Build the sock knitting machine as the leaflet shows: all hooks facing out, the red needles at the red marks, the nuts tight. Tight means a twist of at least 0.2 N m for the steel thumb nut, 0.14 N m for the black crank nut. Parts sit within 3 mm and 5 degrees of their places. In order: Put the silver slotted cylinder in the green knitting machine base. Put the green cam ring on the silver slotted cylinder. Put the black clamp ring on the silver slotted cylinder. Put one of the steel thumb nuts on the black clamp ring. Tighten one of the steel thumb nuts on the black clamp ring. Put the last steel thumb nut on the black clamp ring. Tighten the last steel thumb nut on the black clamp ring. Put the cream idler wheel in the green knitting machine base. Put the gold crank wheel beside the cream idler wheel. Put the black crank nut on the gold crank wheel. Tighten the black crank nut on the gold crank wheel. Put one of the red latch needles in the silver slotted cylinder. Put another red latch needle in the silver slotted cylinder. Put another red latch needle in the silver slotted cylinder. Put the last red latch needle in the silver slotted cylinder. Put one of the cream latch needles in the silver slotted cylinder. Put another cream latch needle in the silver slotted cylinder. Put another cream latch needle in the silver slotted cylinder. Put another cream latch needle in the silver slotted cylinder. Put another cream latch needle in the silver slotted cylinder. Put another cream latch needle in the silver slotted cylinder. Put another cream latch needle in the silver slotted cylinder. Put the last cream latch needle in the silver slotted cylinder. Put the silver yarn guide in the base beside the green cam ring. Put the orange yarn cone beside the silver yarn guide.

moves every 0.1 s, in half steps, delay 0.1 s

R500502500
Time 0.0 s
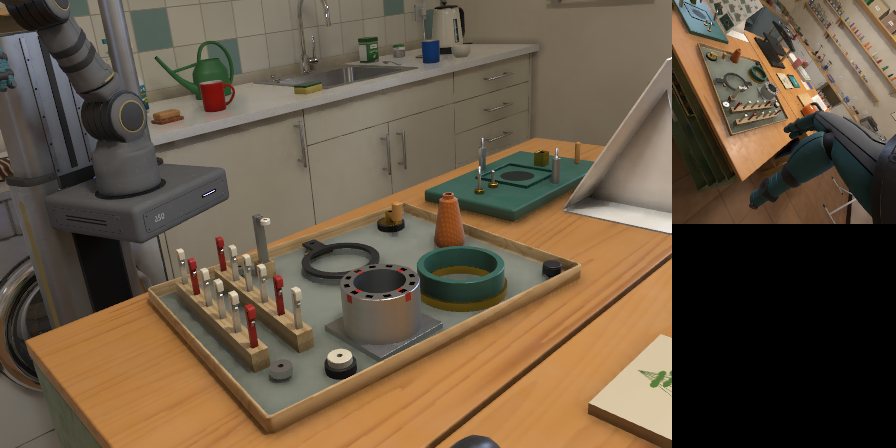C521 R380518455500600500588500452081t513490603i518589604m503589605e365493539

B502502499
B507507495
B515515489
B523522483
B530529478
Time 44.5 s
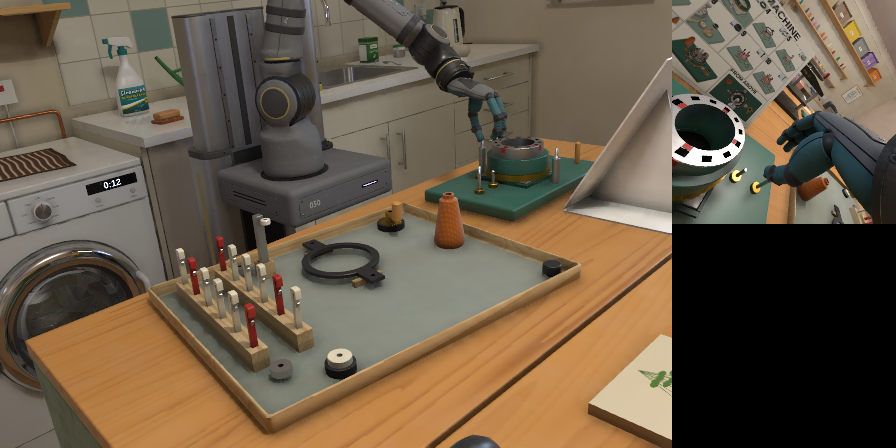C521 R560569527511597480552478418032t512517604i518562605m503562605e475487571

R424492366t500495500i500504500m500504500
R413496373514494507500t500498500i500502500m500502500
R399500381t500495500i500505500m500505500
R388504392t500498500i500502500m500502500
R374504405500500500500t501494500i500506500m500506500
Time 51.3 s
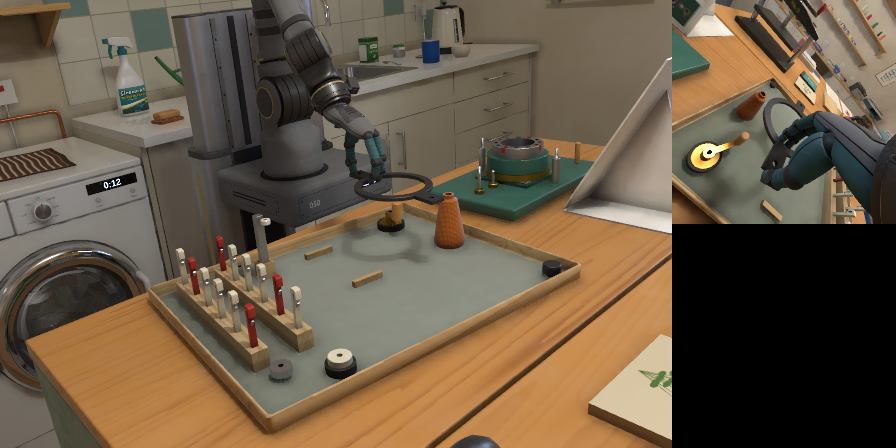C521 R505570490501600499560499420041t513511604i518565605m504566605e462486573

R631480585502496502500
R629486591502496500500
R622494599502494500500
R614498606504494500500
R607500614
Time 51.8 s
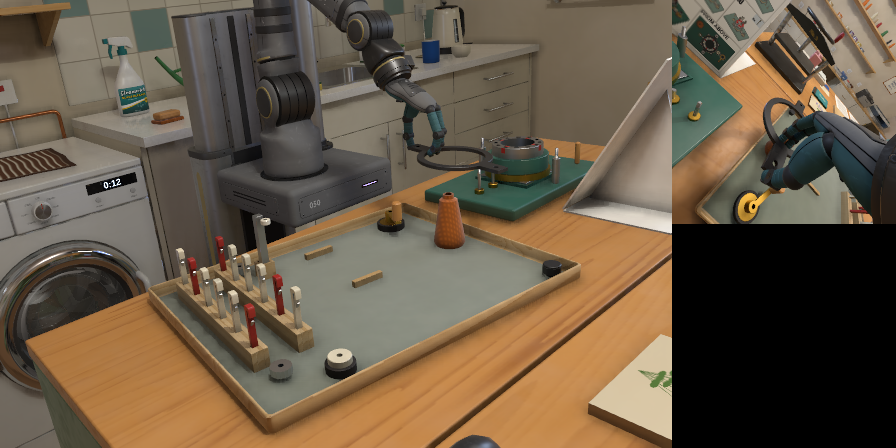C521 R530565506499600501563501422041t513511604i518565605m504566605e465486577

R603500620504496502500
R597504625504496502500
R593506627502496502500
R586508631502496500500
R580508634502496500500
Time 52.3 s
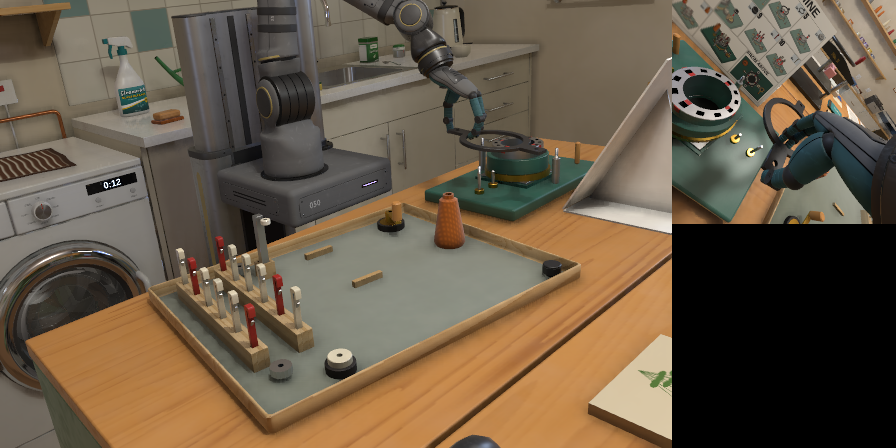C521 R551565529497600503565504424041t513511604i518565605m504566605e469486577

R571510626502496500500
R560514613502496500500
R545520584
R531524556
R518520529
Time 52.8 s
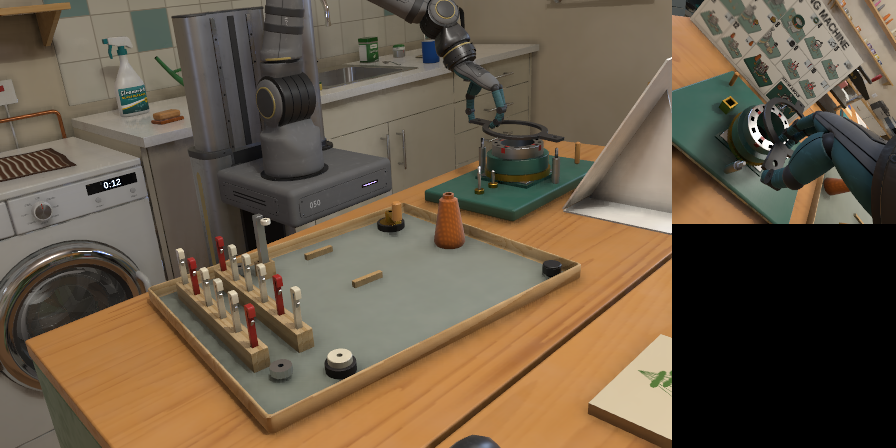C521 R564567552496600503567505426041t513511604i518565605m504566605e476487571

hold
hold
hold
R500502500
hold
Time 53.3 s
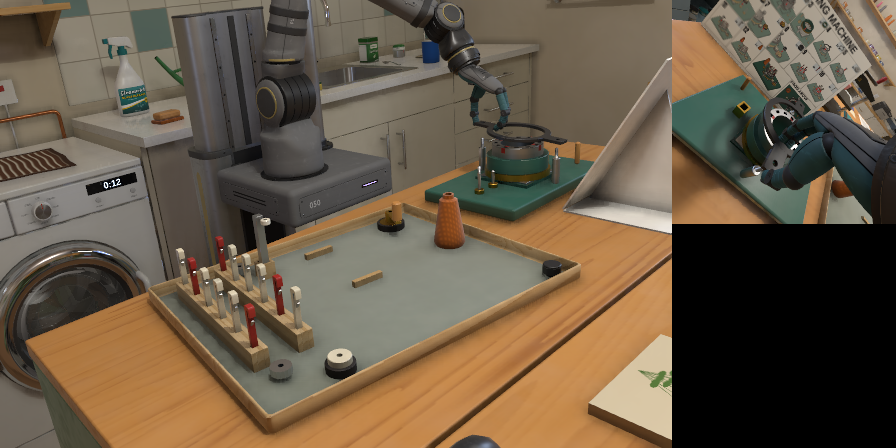C521 R567570556497600503567505426041t513511604i518565605m504566605e478487569

hold
R498508496502500498500
R496514494
R496514492
R496510494
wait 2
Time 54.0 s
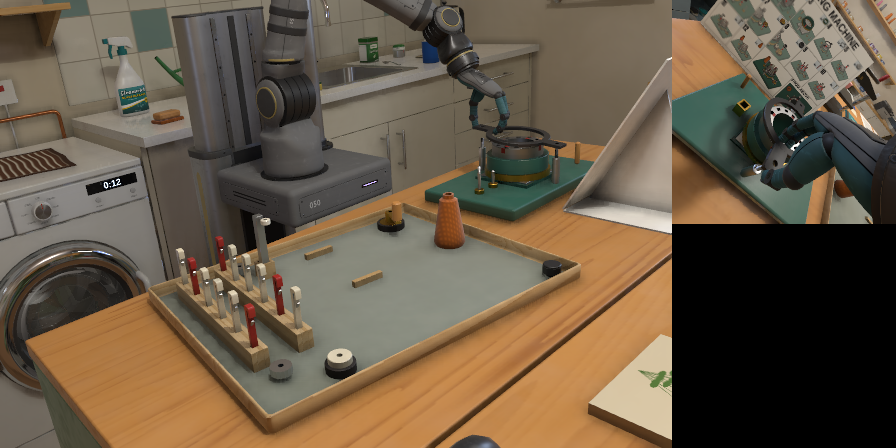C521 R566571555498600504567505426041t513511604i518565605m504566605e478487569

hold
R500504498500500498500
R498506496
hold
R498506496
R500508498
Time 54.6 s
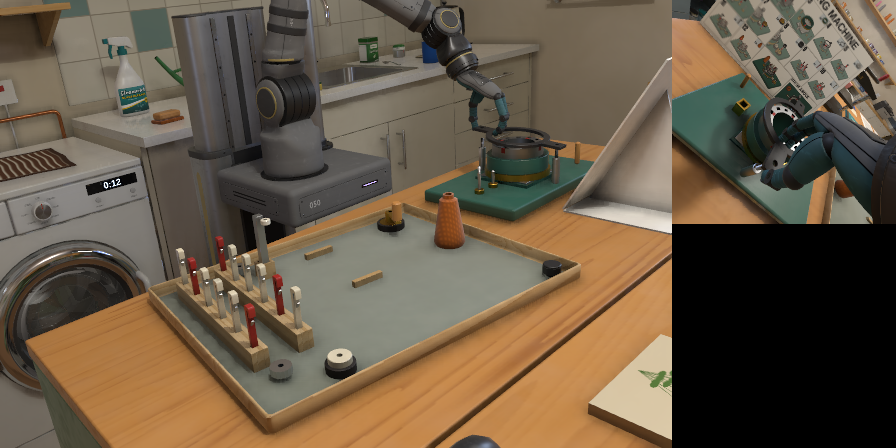C521 R566572555498600504567504426041t513511604i518565605m504566605e478487569

R500512498
R500514498
R500514500
R500512500
hold
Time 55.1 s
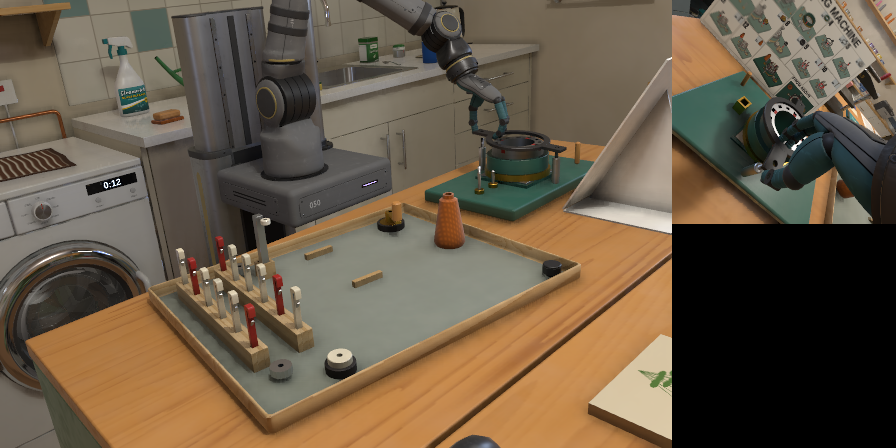C521 R566574554498600504567504426041t513511604i518565605m504566605e479488568

hold
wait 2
R500504500500502500500
hold
R502502500
R502502500500502500500
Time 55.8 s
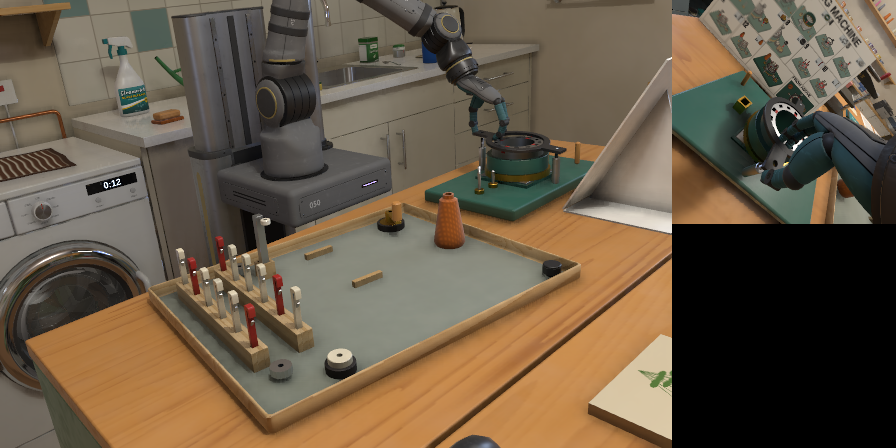C521 R566574554499600504567504426041t513511604i518565605m504566605e479488568

hold
hold
hold
Rt501514498i499491499m500495499
Rt500505500i500497500m500498500
Rt500499500i500501500m500501500
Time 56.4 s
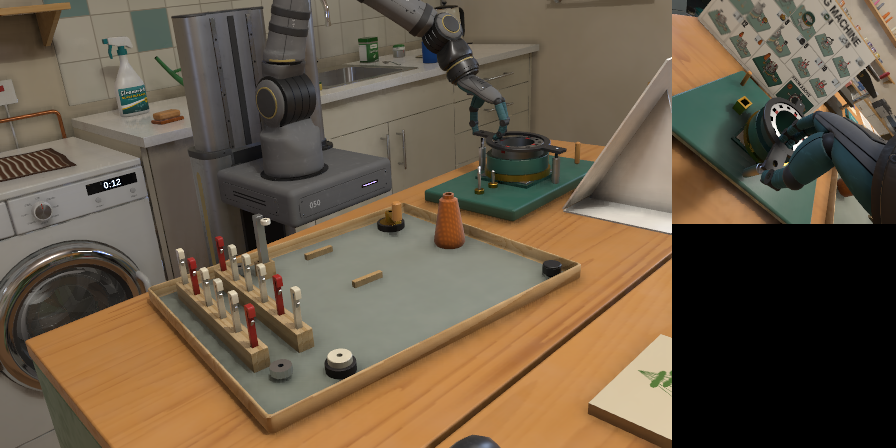C521 R566574555499600504566504425042t513511604i518565605m504566605e480488568

Rt500499500i500501500
Rt500499500i500502500m500502500
Rt500498500i500502500m500503500
Rt500495500i500506500m500507500
Rt500497500m500507500
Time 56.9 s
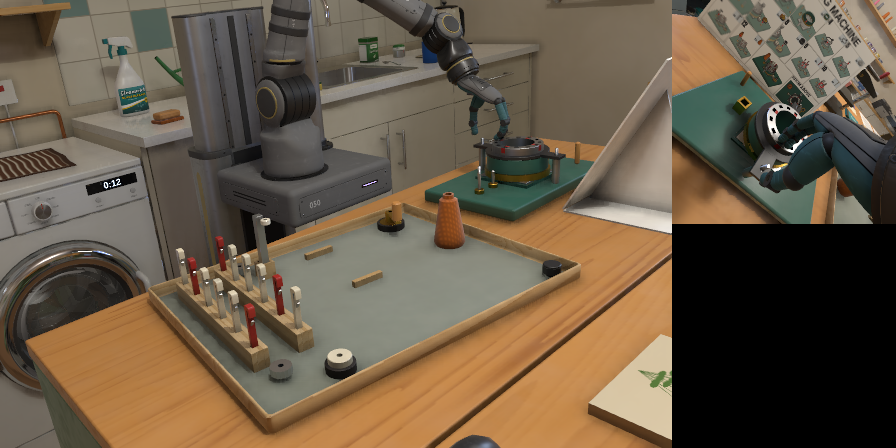C521 R566574555499600504566504425047t512508605i518568605m504568605e480488568

Rm500506500
Rm500504500
hold
hold
R498486500
R498472500
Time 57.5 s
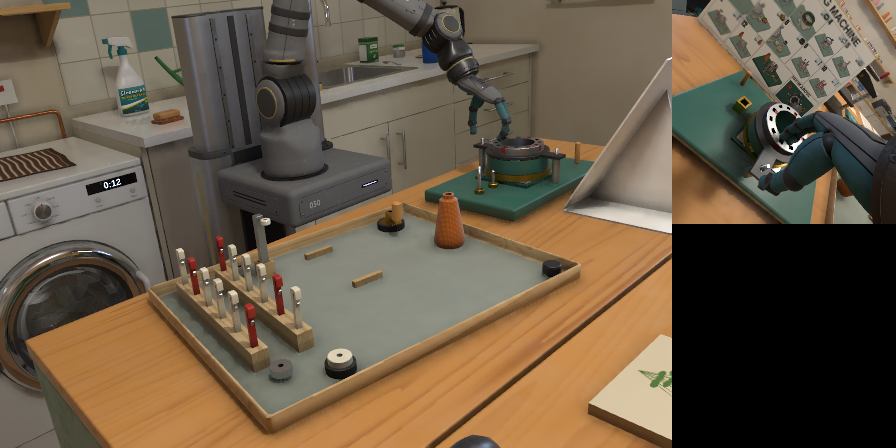C521 R566574555499600504566504425055t512506605i518572605m504575605e480488568

R498470500m500499500
Rm500498500
hold
Rm500498500
hold
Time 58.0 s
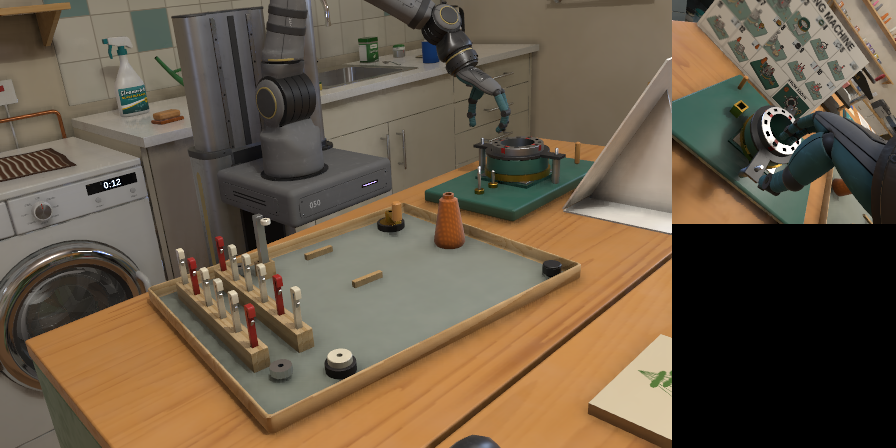C521 R566570555499600504566504425055t512505604i518572605m504573605e478487570

R500502498
hold
hold
hold
R500502496
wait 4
R498504500
Re504492494
Re509482489
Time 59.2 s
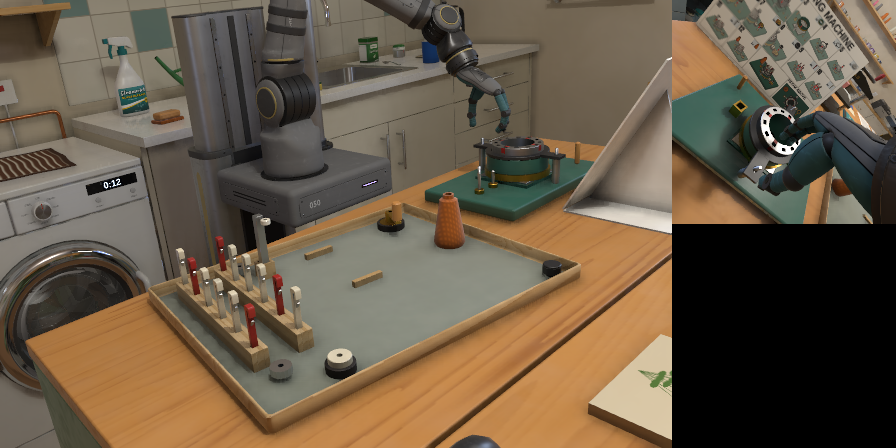C521 R566570554499600504566504425054t512505604i518572605m504573605e477487570

Re517472483
Re521464481
Re525462481
R500502498e527460480
Re525464483
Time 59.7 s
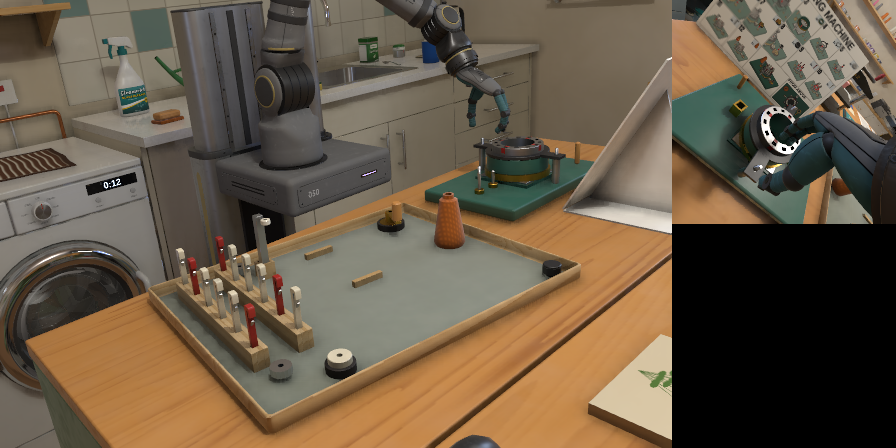C521 R566570554498600504566504425054t512505605i518572605m504573605e480482567

Re521470485
hold
hold
hold
R500500500
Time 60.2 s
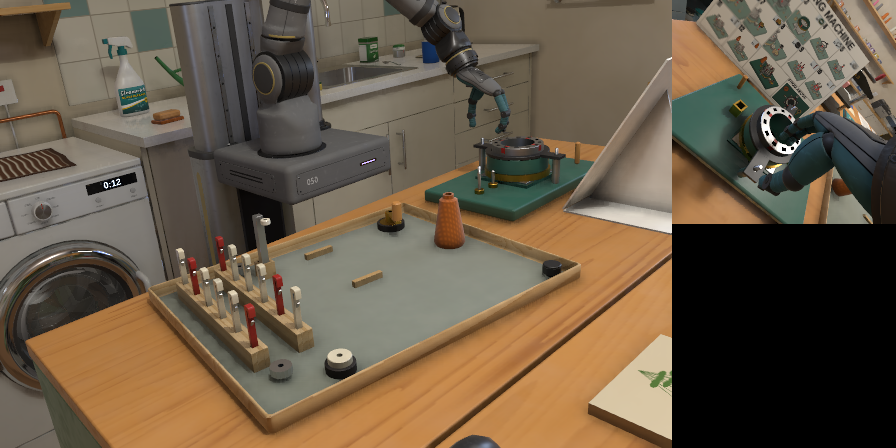C521 R566570554498600504566504425054t512505604i518572605m504573605e484477564

hold
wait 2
R498468494
R495434488
R485412475
R474412457
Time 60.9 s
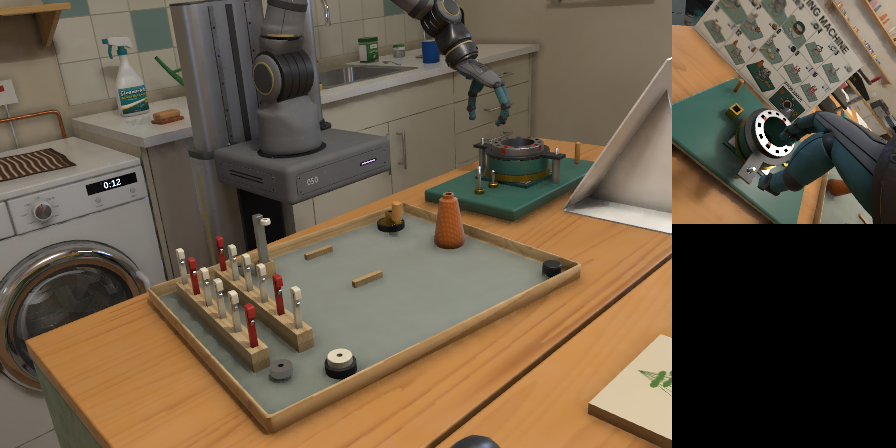C521 R566565553499600504566504425054t512506605i518572605m504573605e482476566

R460436436t501505500i500497500m500498500
R449460417t500502500i500498500
R436482397t500504500i500498500
R425492382t500509500i500494500m500496500
R415496375t500502500i500498500m500499500
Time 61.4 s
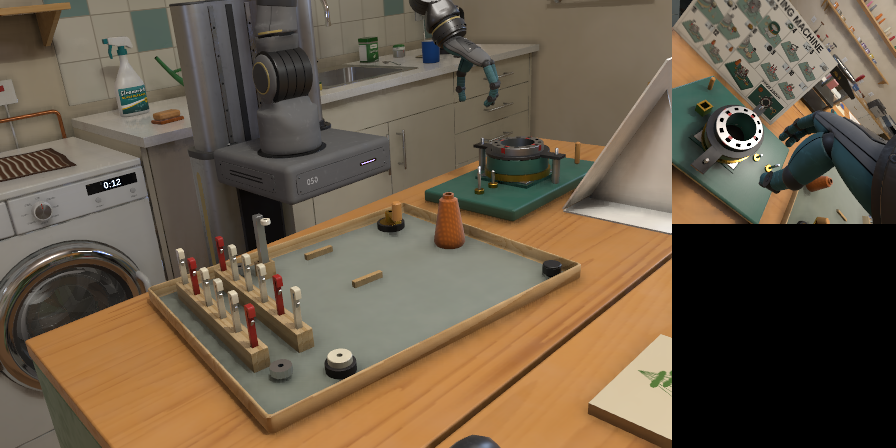C521 R557554540499600504566504425049t513509605i518570605m504571605e471474576

R409498371t501507500i500495500m500497500
R405500371t500497500i500501500m500499500
R401502371t500498500i499500500m500498500
R399502376498494500500i500501500
R395504382498486500500t500501500i500499500m500498500
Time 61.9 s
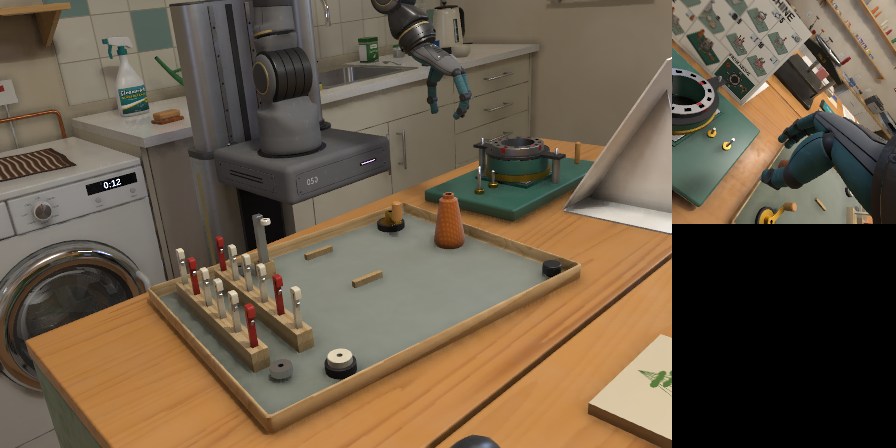C521 R539554515499600505566504425043t513512605i517567605m504568605e466474577

R390504390498476500500t500505500i500497500
R384504398498468500500t500502500i500498500m500498500
R380502403498462498500t500505499i500496499m500498499
R378502405498458498500t500501500i500499500m500498500
R375502409498456496500t500504500i500497500m500499500
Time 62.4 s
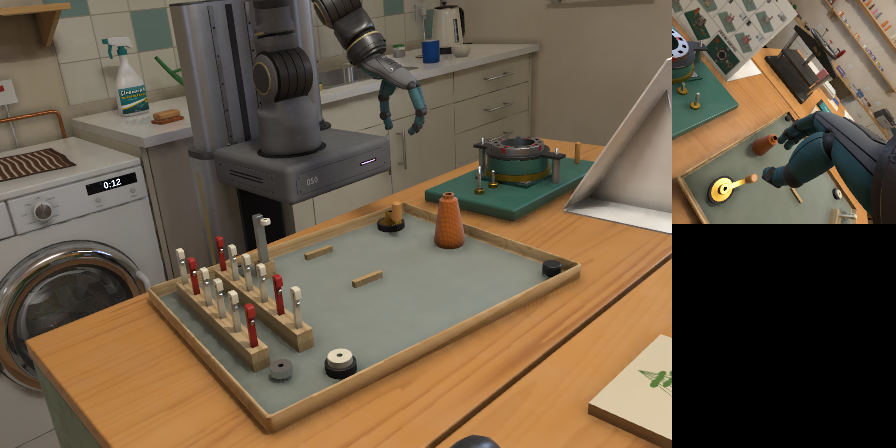C521 R517554495499600505578504438036t513516604i518564605m504565605e464474572

R369502417496454498500t500500501i500499500m500498500
R364502426496452498500t500503500i500497500m500499500
R358502434496450498500t500499500i500501500m500499500
R358502438498448498500i500501500m500499500
R356504440498448498500
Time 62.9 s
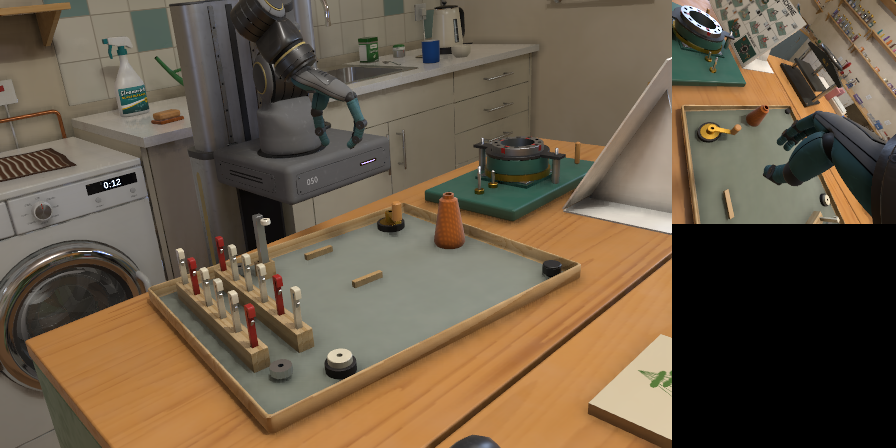C521 R491554480499600503593502464033t513517605i518562605m504563605e469475559

R358504442498448498500
R361506448500448498500
R373510455500454498500
R390518464500460498500
R414542473498466500500
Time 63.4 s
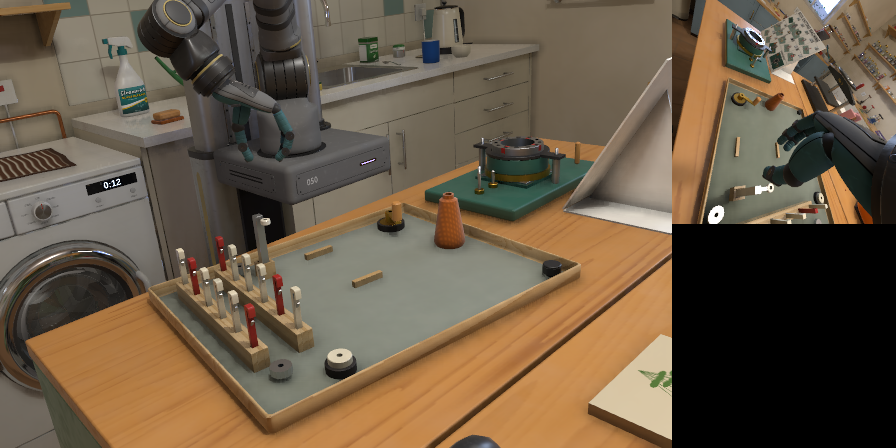C521 R464554470500600502600500498034t513516605i518563605m504563605e468485537

R435568482498468500500
R455600487498466500500
R467624492500464500500
R480634493500466500500
R486632497498470500500
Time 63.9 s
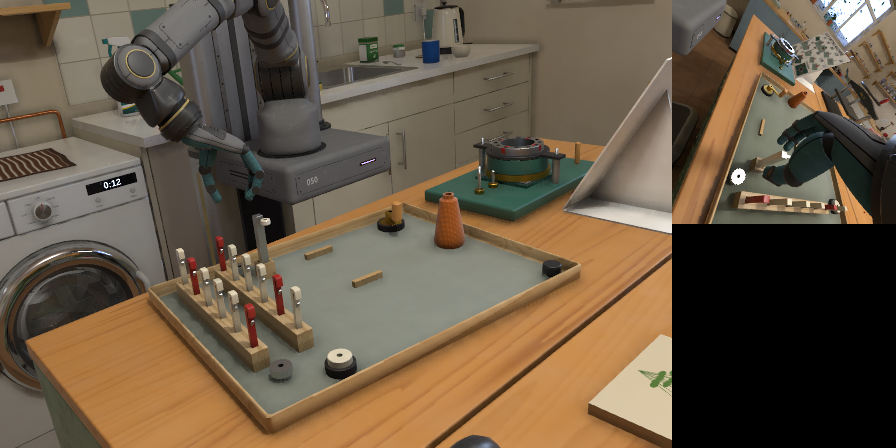C521 R452570467500600501598499521034t513516605i518563605m504563605e462496524

R492612498498478500500
R494586498498486500500
R498554498
hold
R500512500500498500500
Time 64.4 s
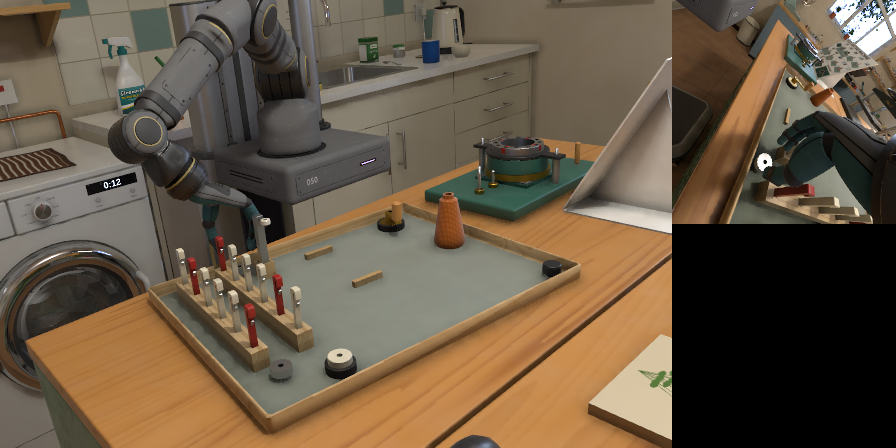C521 R451588466500600501594499533034t513516605i518563605m504563605e460507517

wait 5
R500502502
hold
hold
hold
R500514500498500500500
R498526500
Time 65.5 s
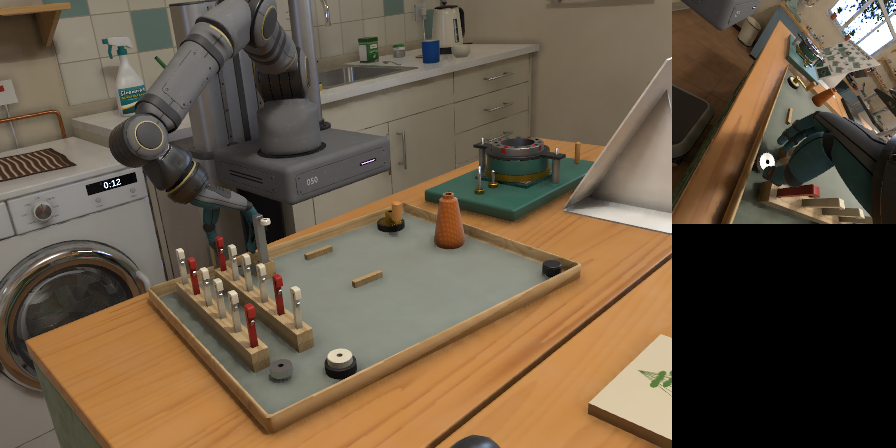C521 R451589466500600501594499534034t513516605i518563605m504563605e460508516

R498534500
R498536500
R498536500
R498532500
R498524502
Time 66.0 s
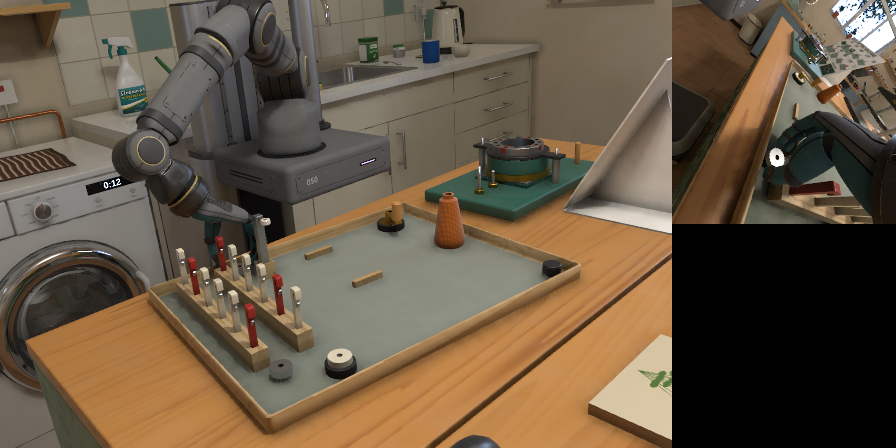C521 R450595466500600500594500534034t513516605i518563605m504563605e459510515

hold
hold
R500504500t500503500i500498500m500498500
Rt500505500i500495500m500495500
Rt500505500
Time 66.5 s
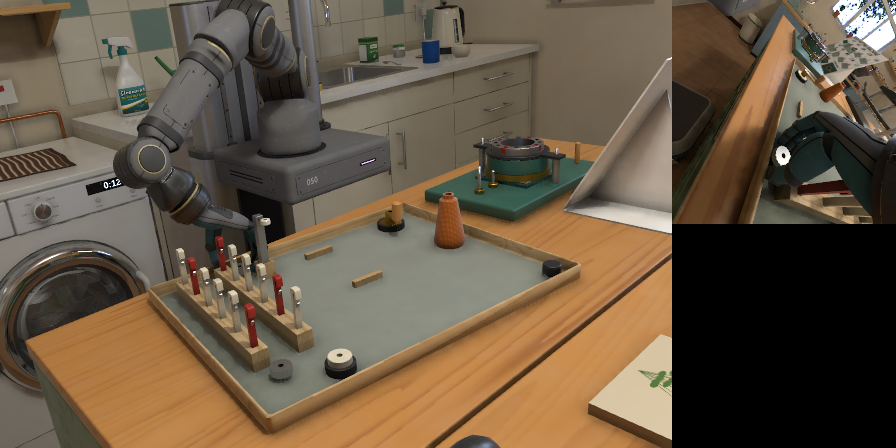C521 R450597467500600500594500534032t513517605i518562605m504562605e459511514

Rt500505500i500495500m500495500
Rt500505500i500495500m500495500
Rt500505500i500495500m500495500
Rt500501500i500495500m499500500
Ri500495500
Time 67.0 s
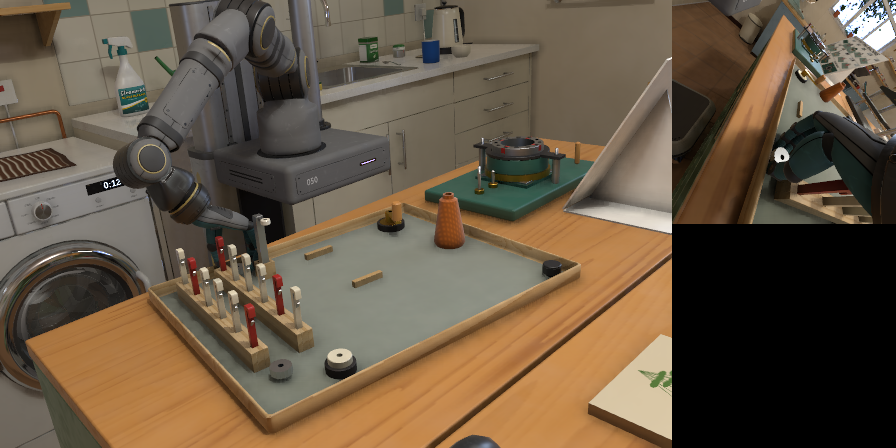C521 R450597467500600500594500534021t513522605i518554605m504556606e459511514

Rt500504499i500499500m500498499
Rt500508498i500498499m501497499
Rt501513497i500496498m501496499
Rt501514497i500494498m500495499
Rt501512497
Ri499493498
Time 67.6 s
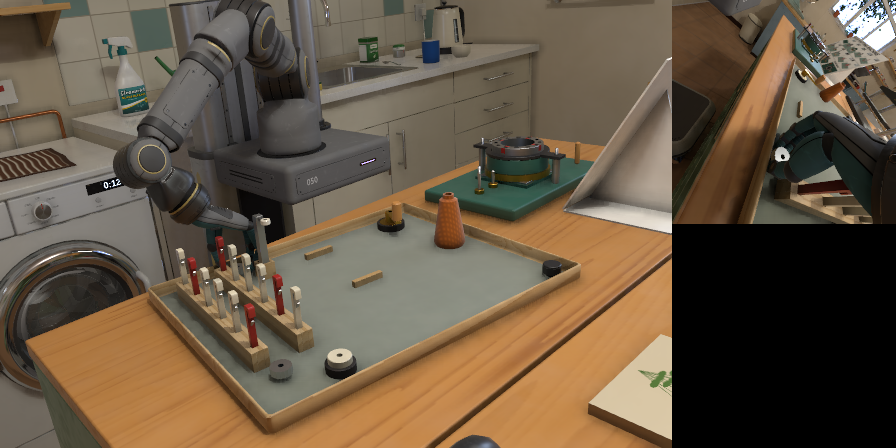C521 R450597467500600500594500534018t513524605i518553605m504556605e459511514

hold
R502500500
R502482498
R502460498
R498430498
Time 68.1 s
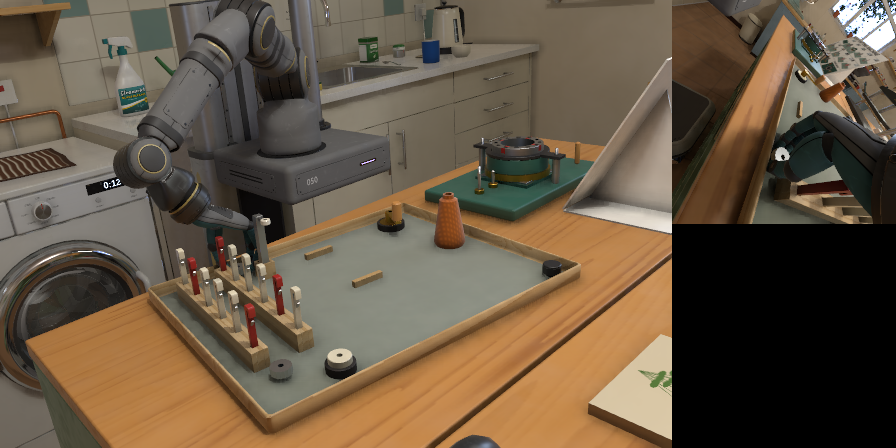C521 R450597467500600500594500534018t513524605i517553605m503556606e459511515

R496410498e509458520
R496398498
R500400498
R500416500
R500436502
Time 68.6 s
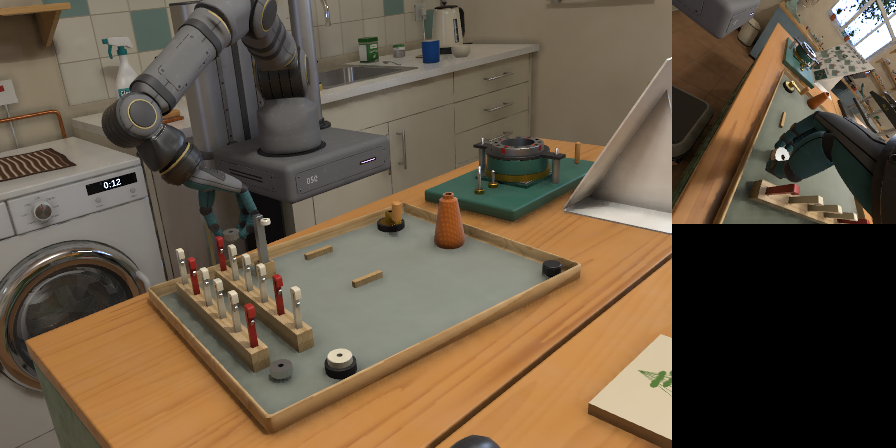C521 R450580466500600500594500534018t513524605i517553605m503556606e460503518

R500462502
hold
hold
hold
hold
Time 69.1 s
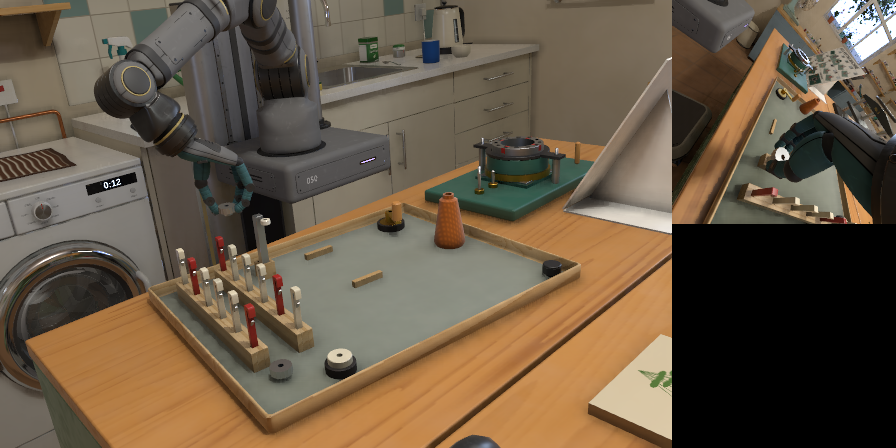C521 R450572466500600500594500534018t513524605i517553605m503556606e460500521

B500501500
Rt499511497m501494498 B500507500
B500519500
B500533500
B501545501
B501554501
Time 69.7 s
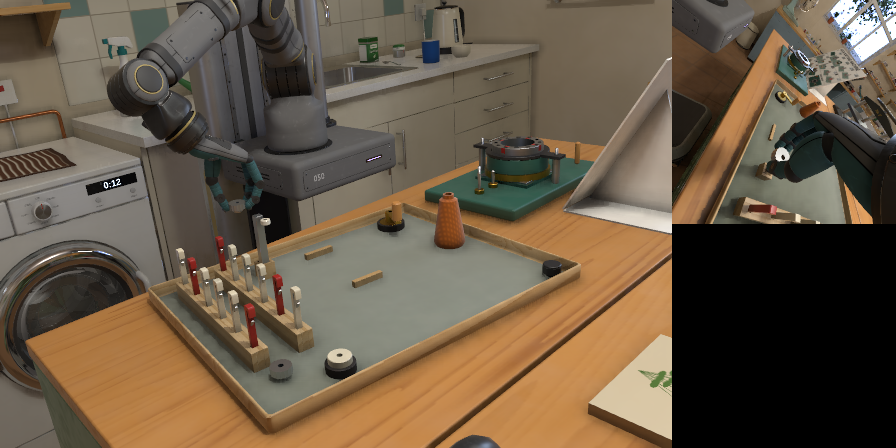C521 R455572471501600500594499534018t513524605i517553605m504556606e465500525

B501561501
B501565501
B501565501
B501562500
B500556500
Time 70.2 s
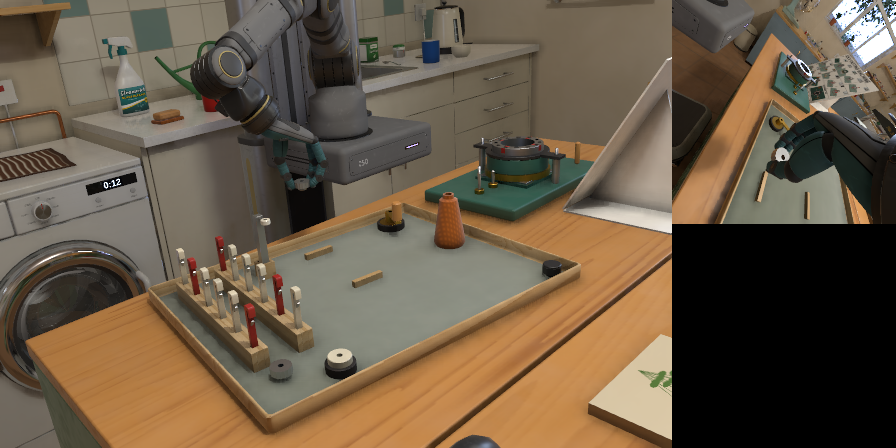C521 R479572491500600500594500534018t513524605i517553605m504556606e489500546

B500547501
B500535501
B500521500
hold
hold
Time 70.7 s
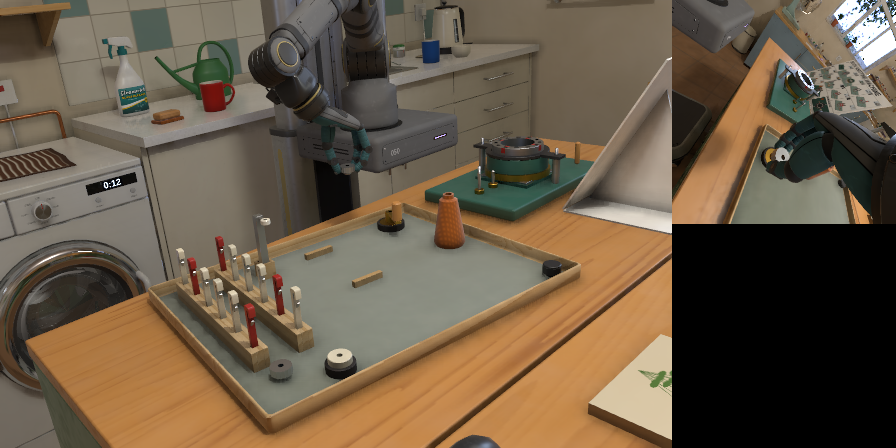C521 R496571506500600500594500534018t513524605i517553605m504556606e505500560

hold
hold
R518494505500496500500
R539488508500492500500
R573482516500484500500
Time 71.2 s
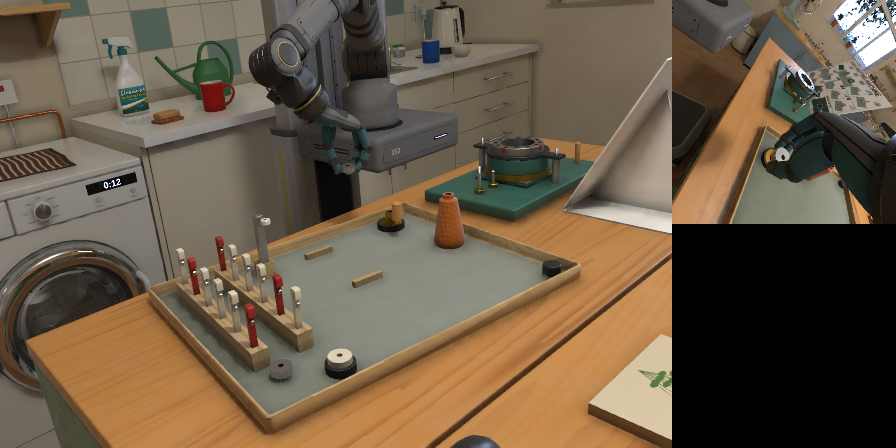C521 R495572506500600500594500534018t513524605i517553605m504556606e506500560

R599482522500478500500t501511497i500494498m500494497
R626488529500470500500
R640492534500464500500
R646496536500458500500
R648496538500456498500
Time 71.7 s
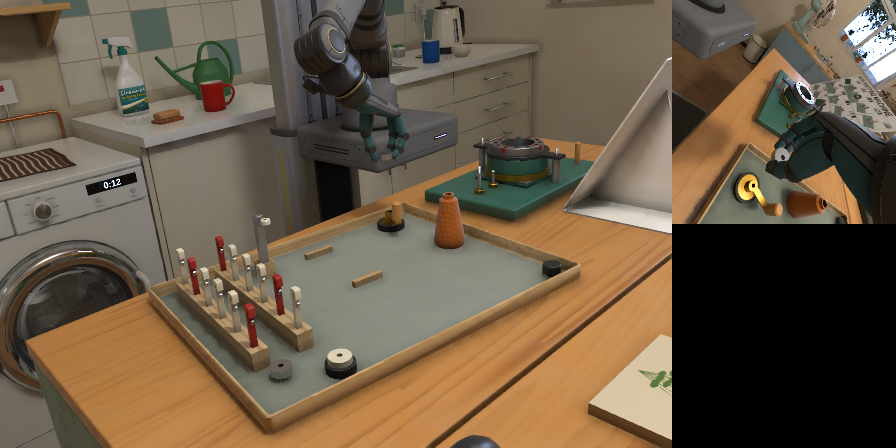C521 R514568510500600500588500548018t513523605i518552605m503555605e514494565

R648496538500454498500
R646498538500454498500e559500515
R646498536500452500500
R648498534500452498500
R648502534500454498500
